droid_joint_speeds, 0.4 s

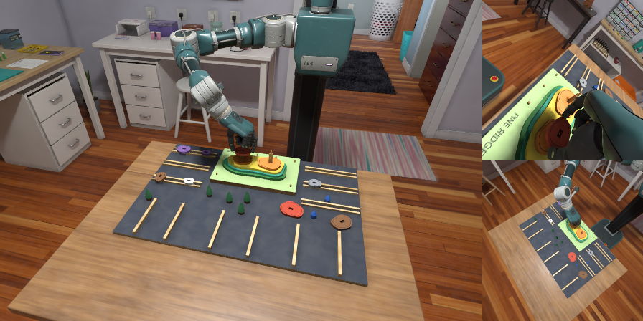R joints 81 64 -90 98 118 -67 -69, 476 -205 98, 0 -3 -100, -8 100 -3, 29, tips 15 21 126, 15 86 125, 6 44 70, -10 40 63, -21 39 57. Torso joints 616. Camera 1282 -30 667, -78 -17 -60, -21 98 0

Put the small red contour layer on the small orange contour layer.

[-0.01, 0.00, 0.00, 0.00, 0.00, 0.00, -0.01, 0.85, 0.000, 0.000, 0.000, 0.000, 0.000, 0.000, 0.000, 0.000, 0.000, 0.000, 0.000, 0.000, 0.000, 0.000, 0.000, 0.000]
